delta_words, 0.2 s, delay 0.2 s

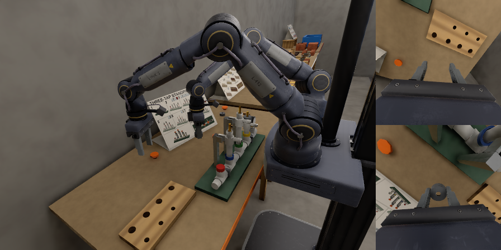R 10 472 834, 0 100 0, 11 0 -99, 38. L -193 387 617, 0 100 1, -28 1 -96, 56. Base. Camera 628, -4 45 89, 100 9 0

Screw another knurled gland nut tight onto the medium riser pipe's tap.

R up 70 near 5 ccw 43 close 10 L right 0 B500500500
